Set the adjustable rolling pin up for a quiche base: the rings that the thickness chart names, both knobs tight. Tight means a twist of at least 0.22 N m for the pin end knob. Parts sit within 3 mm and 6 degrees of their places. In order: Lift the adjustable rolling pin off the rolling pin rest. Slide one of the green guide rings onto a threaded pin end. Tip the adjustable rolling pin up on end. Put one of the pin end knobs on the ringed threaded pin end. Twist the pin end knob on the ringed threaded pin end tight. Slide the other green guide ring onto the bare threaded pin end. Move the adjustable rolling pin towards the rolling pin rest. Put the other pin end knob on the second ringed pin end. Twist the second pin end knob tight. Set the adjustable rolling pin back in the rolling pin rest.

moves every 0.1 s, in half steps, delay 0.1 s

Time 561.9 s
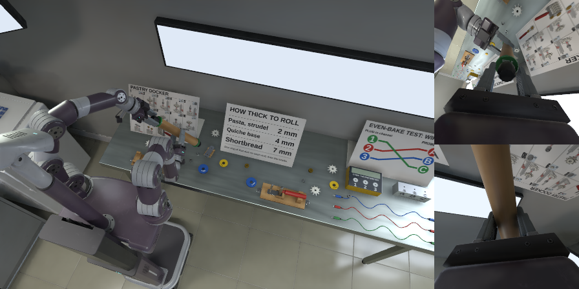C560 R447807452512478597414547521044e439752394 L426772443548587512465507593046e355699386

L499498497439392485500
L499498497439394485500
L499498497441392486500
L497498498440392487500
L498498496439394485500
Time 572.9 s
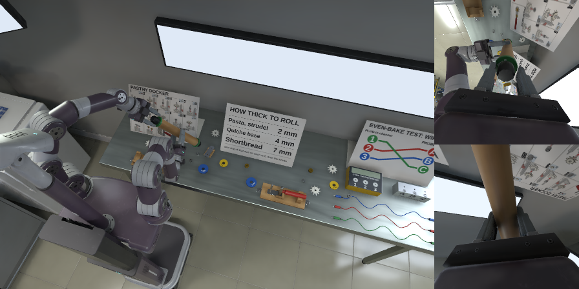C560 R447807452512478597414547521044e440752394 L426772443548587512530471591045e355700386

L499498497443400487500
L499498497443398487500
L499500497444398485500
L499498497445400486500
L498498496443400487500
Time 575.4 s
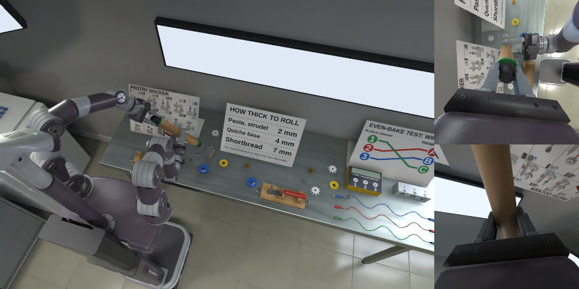C560 R447807452512479597414547521044e439752394 L426772443549586512455537419033e355698386

L499498497553598513500
L499498497553598513500
L498498496554600511500
L498496496556600512500
L499498497555600514500
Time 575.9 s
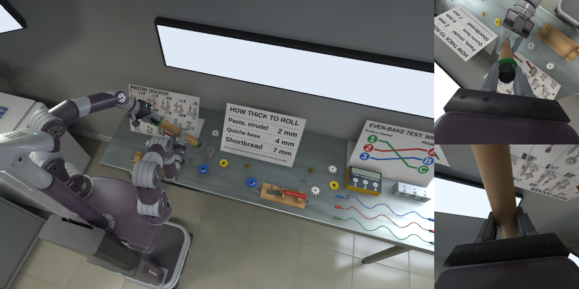C560 R447808452512479597414546521044e439752394 L426772443548587512413549496033e355698386

L499498497555600514500
L499498497553600513500
L499498497551596512500
L499498497542578509500
L499498495531560507500
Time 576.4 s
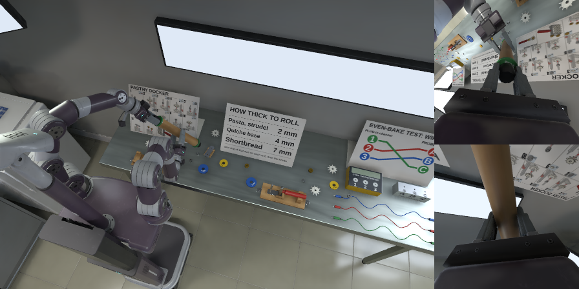C560 R447807452512479597414546521044e439752394 L426772443547587512454513588033e355699386

L499498495526552507500
L499498495525548505500
R498496499502500501500 L499498497498496499500
hold
hold
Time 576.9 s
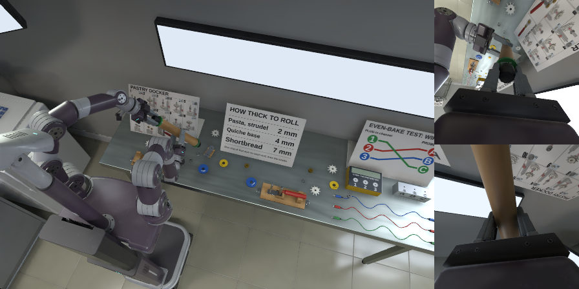C560 R447808452512478597413545521044e439752394 L426773443547587513486492599033e355699386

hold
R499496497
hold
L497498498504510500500
L498498499512522503500
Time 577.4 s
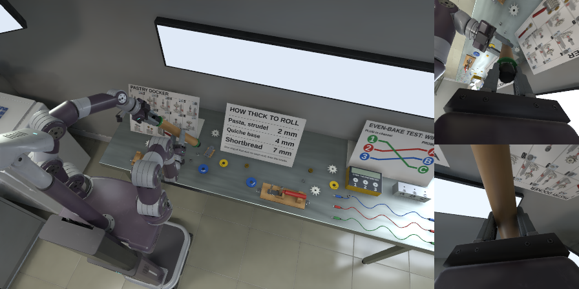C560 R447807452513478597413545522044e439752394 L426772443547587513481495598033e355699386

L498498499512522503500
hold
L498498496
hold
hold
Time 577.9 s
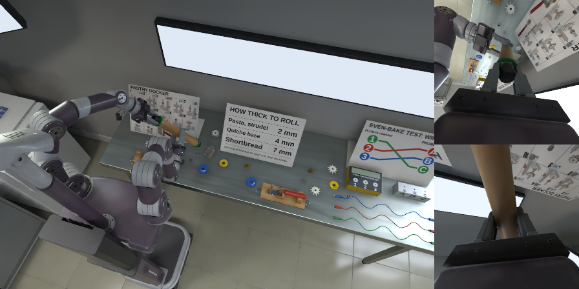C560 R447807452515477596414545524044e438752394 L426772443548587513491490599033e355699386

hold
L499498497502504501524
hold
R498496499498496499500
hold
R499496497 L493490496
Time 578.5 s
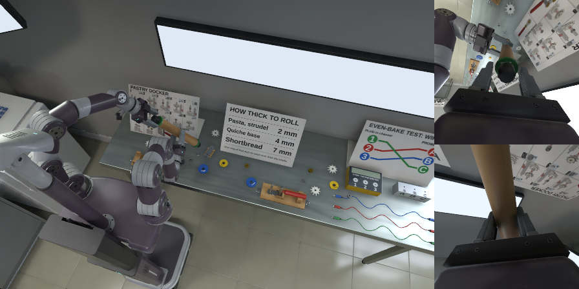C560 R447808452513478597414545522044e439752394 L426773443547587513492490599057e355699386

L484474495
L478466494501498498500
Re499496513 L485478493
Re503500523 Le498500496
R492492498499498506500 L482490499501496503500
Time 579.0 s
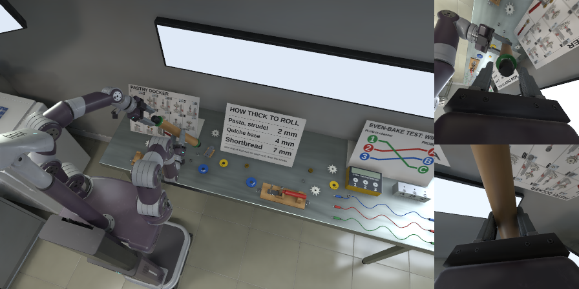C560 R447807451513478597414546522044e439752394 L423768442548587514492489599057e352698383

R474484493495490520500 L441470497500490504500
R449476488492480537500 L399466493499482506500
R422476481487472557500 L373492489497474510500
R410484479481470570500 L367526492495470513500
R411496481476470574500 L370550499493468515500
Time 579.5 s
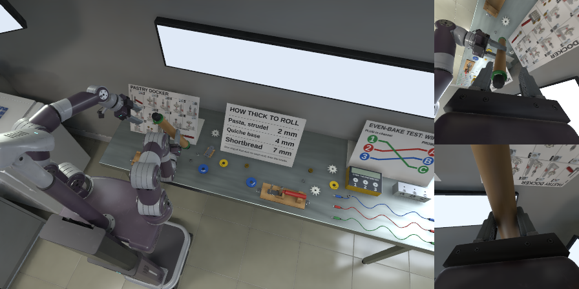C560 R438805449505488599403521508044e435743394 L406764441543589518480490597057e344696374

R418510486473474577500 L374562504492466516500
R423524484467480578500 L379568504491464515500
R433530483465486577500 L388566500492466514500
R446532484461496577500 L403560498493468512500
R461530488456504576500 L425548497495474509500
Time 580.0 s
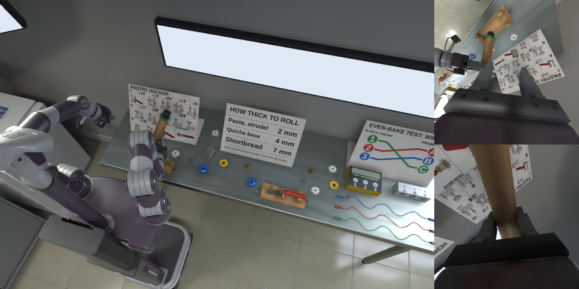C560 R417809445485513598414450494044e426732389 L374779442527594522454493588057e341696368

R471526490455512575500 L450534498497482505500
R478526489454520573500 L472522497500490504500
R479526488453526567500 L488512497
R481526489452528564500 L497502498501498503500
R483526490451532559500
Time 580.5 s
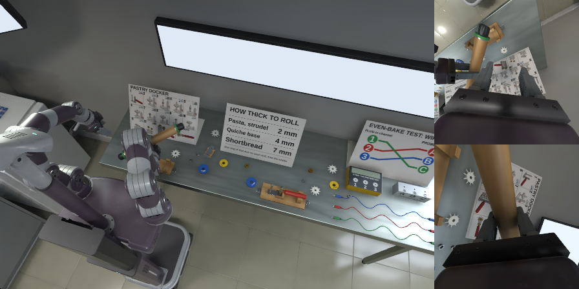C560 R409817442479541589468412534044e422724386 L362787441521595523442493581057e341696370

R487526490449536554500
R487528487448540548500
R487530487447538538500
R487532487448530520500
R488536486449518507500
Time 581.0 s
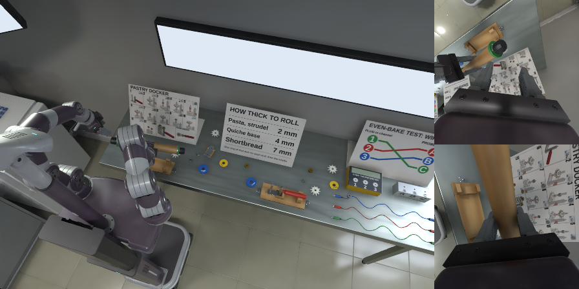C560 R405825440480570568526437573044e421718385 L362787441520595523442493581057e341696370

R488538481449506495500
R491536483455498489500
R494526487467496489500
R496518491476496493500
R498514492481498493500
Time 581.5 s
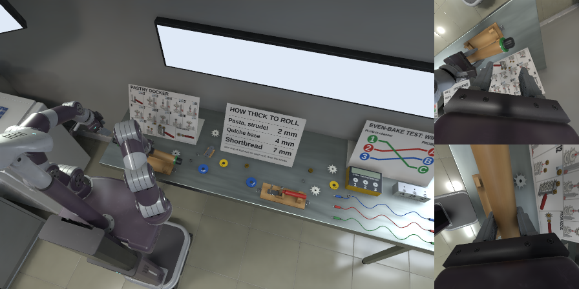C560 R402835437488592537532468589044e417718390 L362787442520595523442493581057e341696370

R498516492481498493500
R496522488475498495500
R494532487469498493500
R497536486470498491500
R499536490476498493500
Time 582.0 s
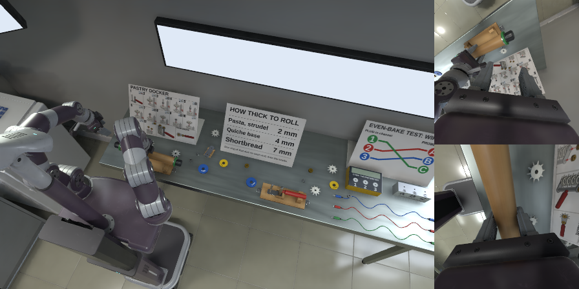C560 R402842435495599513528489595044e415723397 L362787441520595523442493581057e341696370

R500528493486500496500
R502518497 L500498496
R502508497500500500500
hold
Re486484538
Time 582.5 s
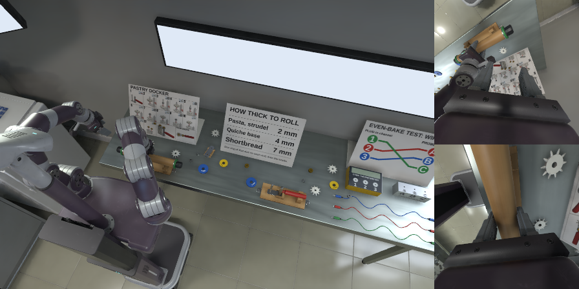C560 R402850434499600500527500596044e412730403 L362787442520595523442493581057e341696370

Re491490523 Le502478515
Re491490523
R501496498498500499500
R501496498
hold
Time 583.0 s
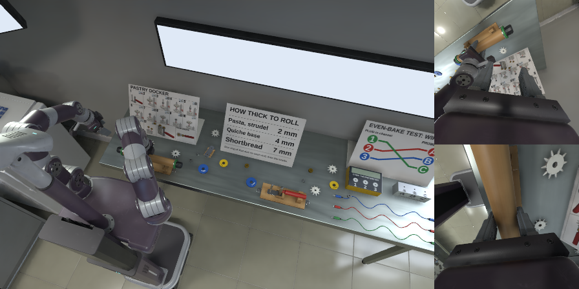C560 R402850434499600500527500596044e412731403 L362787442520595523442493581057e342693371

hold
hold
hold
R503496499 L503498499
L504498498
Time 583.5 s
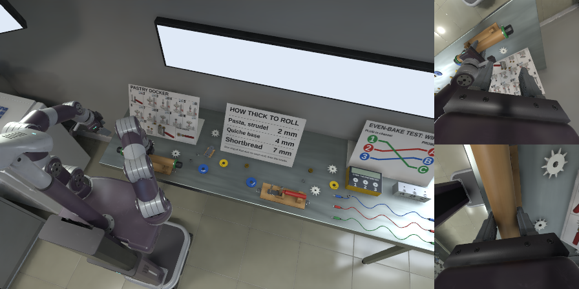C560 R402850434500600500527500596044e412731403 L362787441520595523442493581057e342693371

hold
hold
hold
hold
R502508501
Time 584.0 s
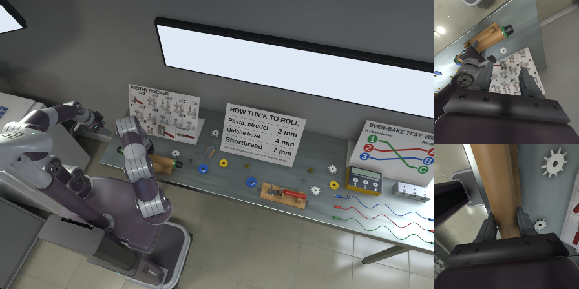C560 R402850434500600500527500596044e412731403 L362787442520595523442493581057e342693372

R501520505
R502530504
R502532504
R501528498
R499522497
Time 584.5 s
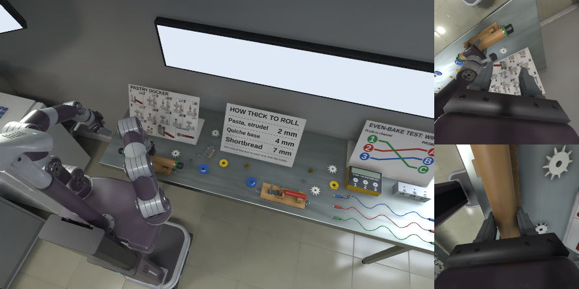C560 R402855435500600499527501596044e412736406 L362787442520595523442493581057e342693372

R499516497
R502512501
hold
R502498501502498501500
hold
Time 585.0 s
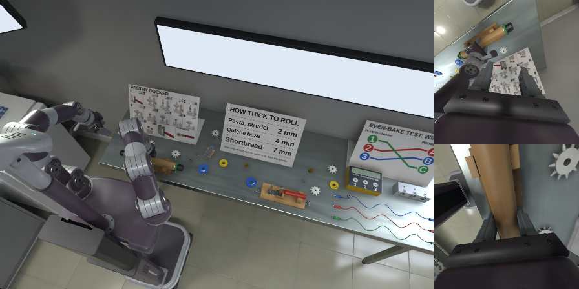C560 R402861435500600499528501596044e411740408 L362787441520595523442493581057e342693372

hold
hold
hold
R501496498500500500500
hold
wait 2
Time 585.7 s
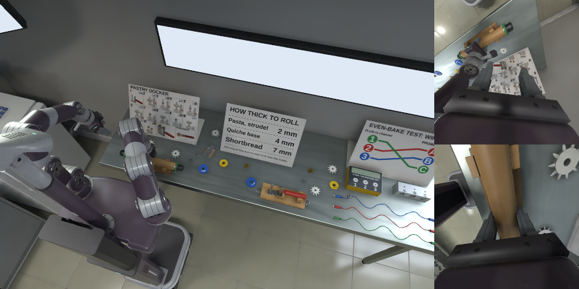C560 R402861435500600500528501596044e411740408 L362787442520595523442493581057e342693372

R501498498500500500520
hold
hold
R501500498
R501492498
R501472498
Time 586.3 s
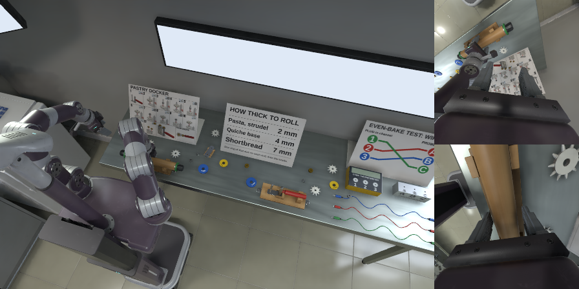C560 R402861435500600499528501596064e411740408 L362787442520595523442493581057e342693372

R502446497
R500418496
R499398497
R499390497
R499400497500500500500
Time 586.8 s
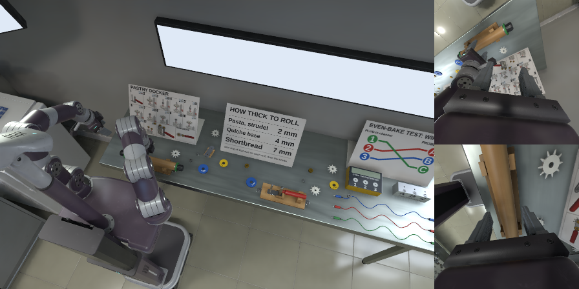C560 R402845435499600500528500596064e413727401 L362787442520595523442493581057e342693372

R501426498
R501454498
R500478500
hold
R501498498
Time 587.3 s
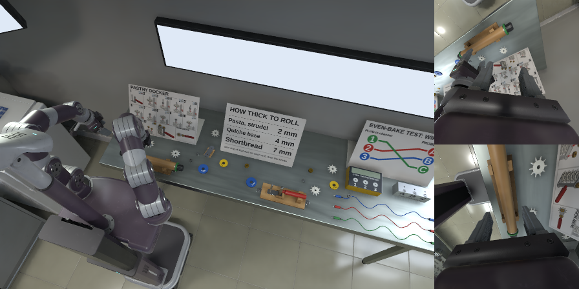C560 R402829435499600500528500596064e416717393 L362787441520595523442493581057e342693372

hold
hold
hold
hold
hold
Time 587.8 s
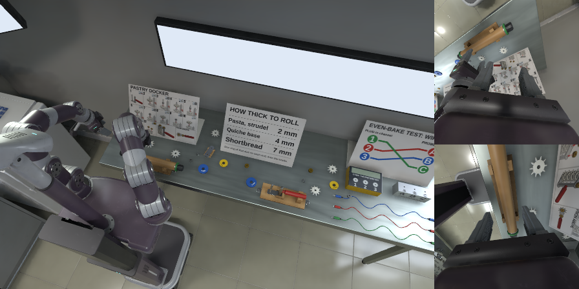C560 R402828435500600500528500596064e416717394 L362787441520595523442493581057e342693372

hold
hold
hold
hold
hold
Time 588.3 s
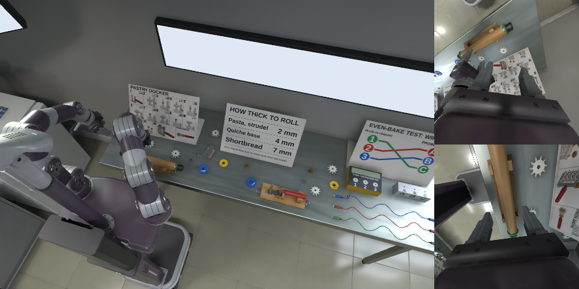C560 R402828435500600500528500596064e416717394 L362787442520595523442493581057e342693372

done
